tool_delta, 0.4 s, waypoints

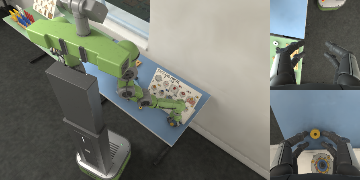R 366 1444 826, 0 100 0, -74 0 68, 36, tips 19 -26 146, 18 26 146, -18 25 147, -18 -26 147. L -567 1112 1263, 0 100 1, -51 1 -86, 56, tips 19 36 146, 18 -36 146, -18 -36 146, -18 36 146. Base. Camera 1462, 3 78 63, 100 -4 0

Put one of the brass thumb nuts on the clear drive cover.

R501500501500500500488t500508500i500492500m500492500r500509500 L500500500500500500501t500500500i500500500m500500500r500500500 B500500500
